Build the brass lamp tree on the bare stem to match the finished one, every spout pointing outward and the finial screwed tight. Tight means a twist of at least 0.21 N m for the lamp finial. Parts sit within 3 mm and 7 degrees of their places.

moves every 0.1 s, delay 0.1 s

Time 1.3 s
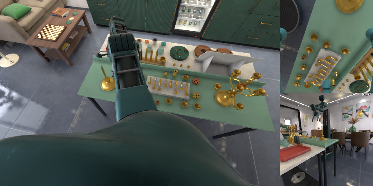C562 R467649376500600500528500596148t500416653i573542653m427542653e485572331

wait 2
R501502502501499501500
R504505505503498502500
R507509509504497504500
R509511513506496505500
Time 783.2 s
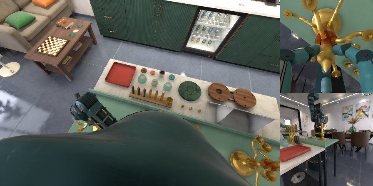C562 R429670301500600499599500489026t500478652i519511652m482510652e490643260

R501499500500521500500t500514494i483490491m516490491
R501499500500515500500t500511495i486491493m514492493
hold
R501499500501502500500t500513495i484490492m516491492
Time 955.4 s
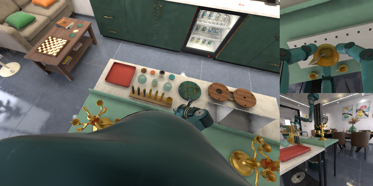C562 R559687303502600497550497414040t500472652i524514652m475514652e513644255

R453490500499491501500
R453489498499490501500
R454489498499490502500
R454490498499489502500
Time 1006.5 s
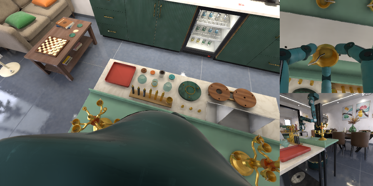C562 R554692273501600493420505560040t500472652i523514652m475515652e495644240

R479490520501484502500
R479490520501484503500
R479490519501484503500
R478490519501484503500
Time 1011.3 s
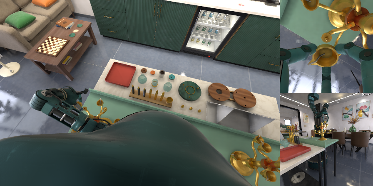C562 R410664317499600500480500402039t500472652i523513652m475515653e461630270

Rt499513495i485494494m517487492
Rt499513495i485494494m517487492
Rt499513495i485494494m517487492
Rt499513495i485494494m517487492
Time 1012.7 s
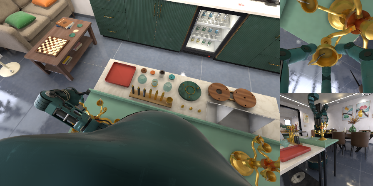C562 R412667317499600499480499402039t500472652i523513652m475515653e463632270

R503502501t499513495i485495494m517487492
R502501501t499513495i485495494m517487492
R501500500499500500500t499513495i485495494m517487492
Rt499513495i485495494m517487492
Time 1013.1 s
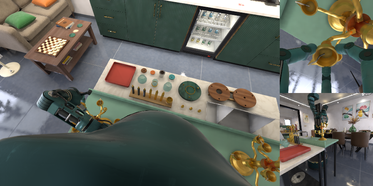C562 R413667318499600499480499402039t500472652i523513652m475515653e464632270

Rt499513495i485495494m517487492
Rt499513495i485495494m517487492
Rt499513495i485495494m517487492
Rt499513495i485495495m517487492
R500500500t499513495i485495495m517487492
R501501501t499513495i485495494m517487491
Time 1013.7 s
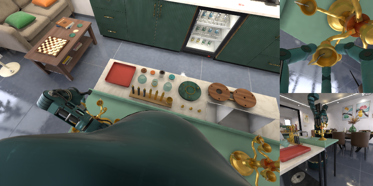C562 R413667317499600498480498402039t500472652i523513652m475515653e464632270

R501502501t499513495i485495494m517487491
R501503500t499513495i485495494m517487492
R501504500t499513495i485495494m516487492
Rt499513495i485496494m516487492
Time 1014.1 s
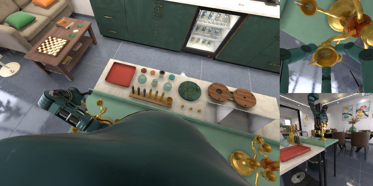C562 R413669318499600499480498402039t500472652i523513652m475514653e464632270

Rt499513495i485496494m516487492
Rt499513495i485496494m516487492
Rt499513495i486496494m516487492
Rt499513495i486496494m516487492
Rt499513495i486496494m516487492
Rt499513495i486496495m516487492
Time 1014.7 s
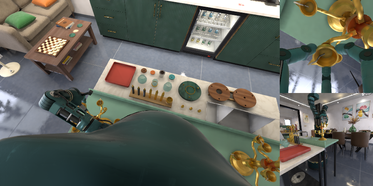C562 R413669318499600498480498402039t500472652i523513652m475515653e464632270

R500501500t499513495i486496495m516487492
R500502499t499513495i486496495m516487492
R500503499t499513495i486496495m516487492
R500503500t499513495i486496495m516487492
R500503500t499513495i486496495m516487492
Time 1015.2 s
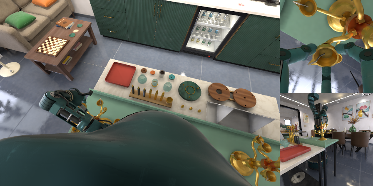C562 R413670318499600498480498402039t500472652i523514652m475515653e465633270

R500503500t499513495i486496495m516487492
Rt499513495i486496495m516487492
Rt499513495i486496495m516487492
Rt499513495i486496495m516487492
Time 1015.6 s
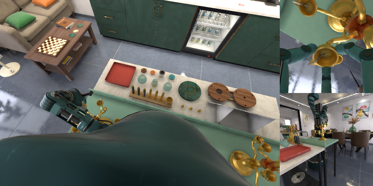C562 R413671318499600499480499402039t500472652i523513652m475515652e465633270

Rt499513495i486496495m516487492
Rt499513495i486496495m516487492
Rt499513495i486496495m516487492
Rt499513495i486496495m516487492
R500500500t499513495i486496495m516487492
R500499500t499513495i486497495m516487492
R500498500t499513495i486497495m516487492
Rt499513495i486497495m516487492
R500498500t499513495i486497495m516487492
Rt499513495i486497495m516487492
Rt499513495i486497495m516487492
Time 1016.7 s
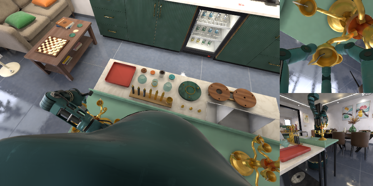C562 R413671318499600498480498402039t500472652i523514652m475515653e465633270

Rt499513495i486497495m516487492
R500499500t499513495i486497495m516487492
Rt499513495i486497495m516487492
Rt499510497i489498497m512490495
R500500500t500503499i496499499m504496499
R500501500t500499500i501500500m499500500
Rt500499500
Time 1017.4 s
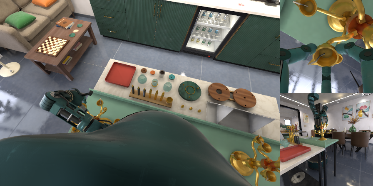C562 R413671318499600499480498402041t500471652i524514652m474515653e465633270

Rt500498500i501501500m499501500
Rt500498500i502501500m499501500
Rt500495500i505503500m496503500
Ri505503500m496502499
hold
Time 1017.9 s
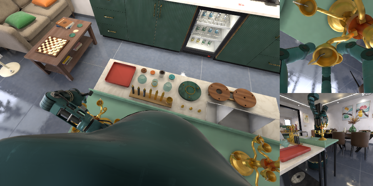C562 R413671318499600499480498402048t500467652i527516652m471516653e465633270

hold
hold
R500494500
R500488500
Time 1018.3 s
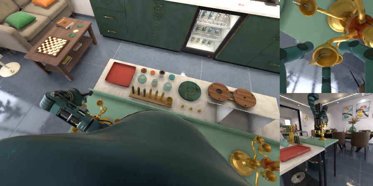C562 R413671318499600498480498402054t500465652i531518652m469518652e465633270

R500483500
R500483500
R502482501500499503500
R506482501500498505500
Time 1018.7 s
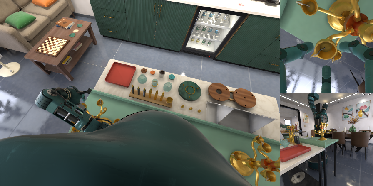C562 R413664318499600499480498402054t500465652i531518652m469518652e463632271

R515483502500497506500
R525485503500497507500
R537492502499498506500
R545498500498500504500
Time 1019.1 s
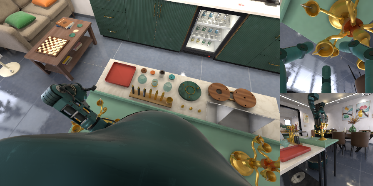C562 R420657319489599499484497401054t500465652i531518652m469518652e468634271

R550503497498501502500
R552507496497503500500
R552510495496505499500
R551512495496506498500
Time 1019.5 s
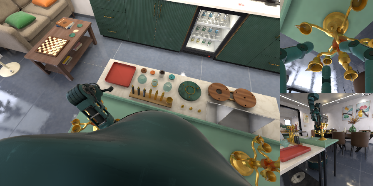C562 R441659317487599495482493402054t500465652i531518652m469518652e482640267

R550513495496506497500
R550514494495508497500
R550514492495509497500
R549514490495510497500
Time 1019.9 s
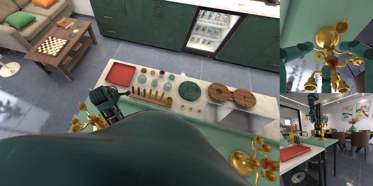C562 R461664315488599490471487405054t500465652i531518652m469518652e493643261

R549515488495511497500
R548516487494512497500
R548515485494513497500
R548515484494514497500
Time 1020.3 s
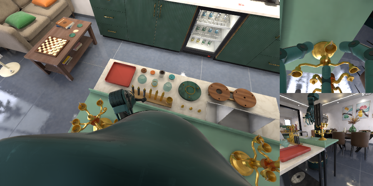C562 R482671310489598484456481412054t500465652i531518652m469518652e501645253

R547515482494515497500
R546514481494516497500
R544513480495517497500
R542514479495518497500
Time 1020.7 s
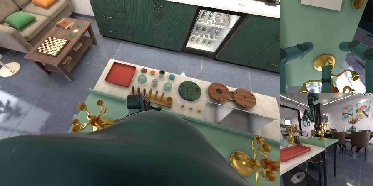C562 R501676302488597478438476426054t500465652i531518652m469518652e504645243

R540515478495517497500
R538515478495517497500
R537515476496517497500
R536515475497518497500
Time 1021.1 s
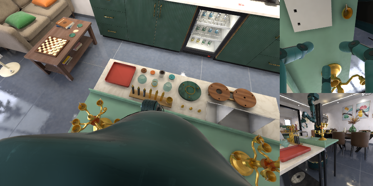C562 R517682293484596475421473446054t500465652i531518652m469518652e501644237

R534515474497518497500
R532515474497518497500
R530517472497517496500
R529518471498517496500
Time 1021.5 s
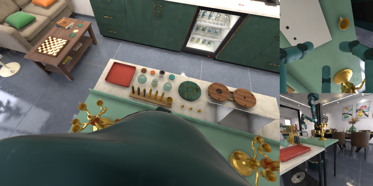C562 R531689282480595476409473469054t500465652i531518652m469518652e496643234

R528518470499518496500
R527519468499518495500
R527520465500517494500
R526522464501517493500
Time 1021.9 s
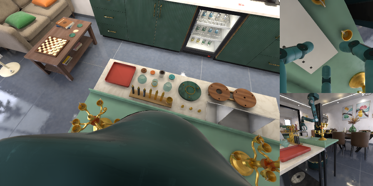C562 R542696269479596480403478494054t500465652i531518652m469518652e489643234

R523523462502516492500
R519525462503516491500
R515526465504514490500
R512527470504513490500
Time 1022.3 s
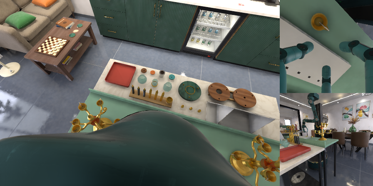C562 R550706254485598488402487516054t500465652i531518652m469518652e482642239

R508526477505511490500
R505522484505509490500
R503518490505506492500
R502515495504504494500
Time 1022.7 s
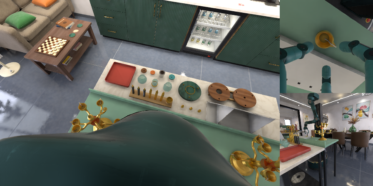C562 R553716245496600497405497530054t500465652i531518652m469518652e476641245

R501514497
R500513499501501498500
hold
R501502500
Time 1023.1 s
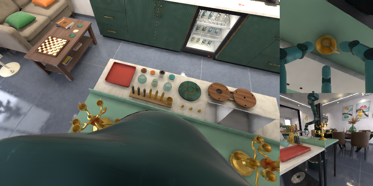C562 R554722244500600501406500533054t500465652i531518652m469518652e475640247

hold
hold
R500500500
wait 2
R500503499
R500506499
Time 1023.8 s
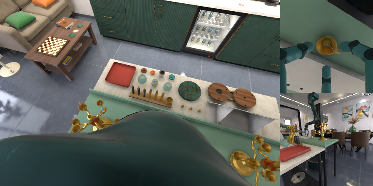C562 R554722244500600501406500533054t500465652i531518652m469518652e476640247

R500509499
R499510499
R499511499
R499512500
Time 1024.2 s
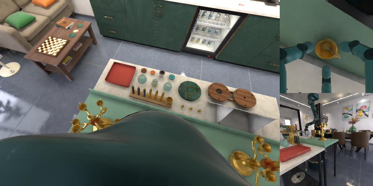C562 R554726244500600501406500533054t500465652i531518652m469518652e477641247

R500511500
R500510500
R500508499
R499506500
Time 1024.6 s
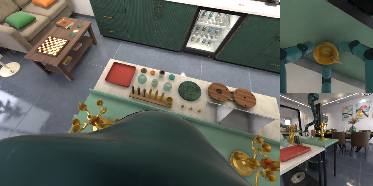C562 R554730244500600501406500533054t500465652i531518652m469518652e478641248

hold
hold
hold
Rt500505500i496498500m504498500
hold
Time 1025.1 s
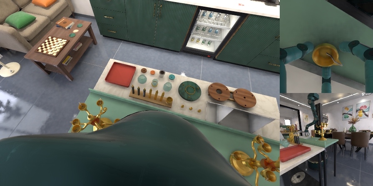C562 R554731244500600501406500533054t500465652i531518652m469518652e479642248

Rt500505500i496498500m504498500
Rt500499500i496498500m504498500
Ri496498500m504498500
Ri496498500m501500500
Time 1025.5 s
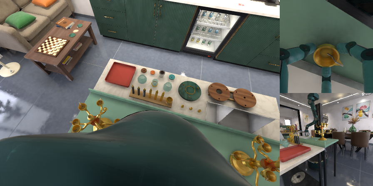C562 R554731244500600501406500533045t500467652i525514653m473515653e479641248

Rt500501500i499500500
Rt500507498i493496497m507496497
Rt500511497i487493495m514492495
Rt500513496i484491493m517490493
Rt500512496i484491493
R500499500
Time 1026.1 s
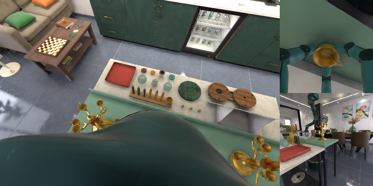C562 R553731244500600501406500533040t500471652i523513652m475515652e479641248

R500497500
R500495499
R501493499
R501491500
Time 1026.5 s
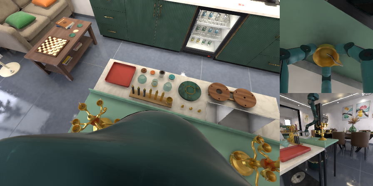C562 R553730244500600501406500533040t500471652i523513652m474515652e478641248

R501489500
R500490500
R499492499
R500494500
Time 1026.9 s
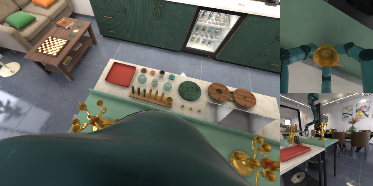C562 R554726244500600500406500533040t500471652i523513652m474515652e477641248

R500497500
hold
hold
R500493500
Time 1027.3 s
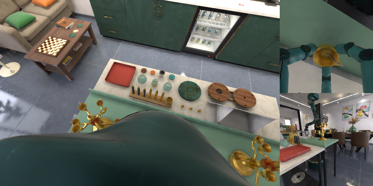C562 R554725244500600501406500533040t500471652i523513652m474515652e476641248

R500487501499500501500
R501482504498499502500
R502479510497498504500
R502476518497497505500
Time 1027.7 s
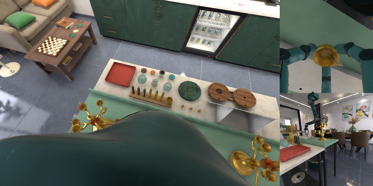C562 R554720244498600499405499532040t500471652i523513652m474515652e476640247

R501474525498496505500
R499473531499494505500
R497473535499493504500
R493474538500491503500
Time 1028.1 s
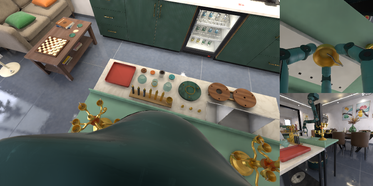C562 R554709255492600495404494526040t500471652i523513652m474515652e479641241

R490475539500490503500
R486475538500489502500
R483476537500487502500i485493493m517491493
R479477535501485501500i485493493m517491493
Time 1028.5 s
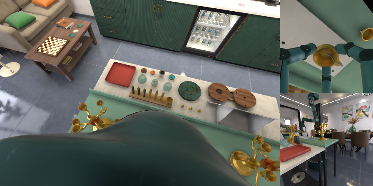C562 R549699271491599493401492511040t500471652i523513652m474515652e486642235

R476478532501484501500i485493493m517491493
R474480528501484501500i485493493m517491493
R474482525501484501500i485493493m517491493
R473484522501484501500i485493493m517491493
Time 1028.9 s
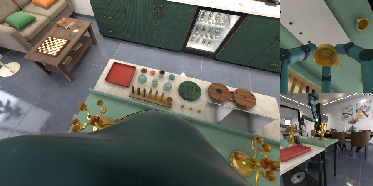C562 R539690283492599491401491489040t500471652i523513652m474515652e492642231

R473485520501484501500i485493494m517491493
R472486518501483501500i485493494m517491493
R472487516502483501500i485493494m517491493
R473488514502484501500i485493493m517491493
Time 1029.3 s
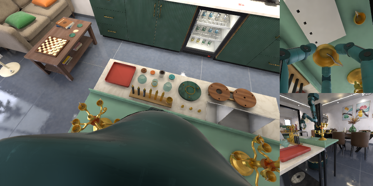C562 R528684291494599490406491466040t500471652i523513652m474515652e497643229

R473488512501484501500i485493493m517491493
R473488511501484501500i485493493m517491493
R472489509501484501500i485493494m517491493
R471490508501484501500i485493494m517491493
